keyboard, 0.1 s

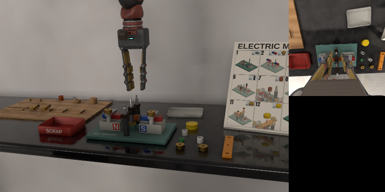R -37 223 1009, 0 100 0, 95 0 -30, 30. Camera 376, -1 26 97, 100 5 0

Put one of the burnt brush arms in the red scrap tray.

-
